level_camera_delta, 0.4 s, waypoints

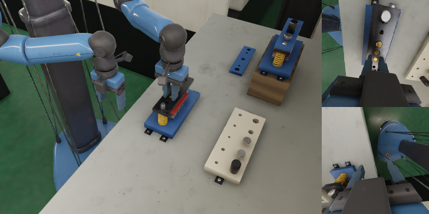R -159 690 675, 0 100 0, -87 0 50, 68. L 36 678 697, 0 100 0, 87 0 -50, 21. Base. Camera 789, 0 73 69, 100 0 0

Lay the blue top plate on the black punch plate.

R500500500500500500500 L525449524500500500540
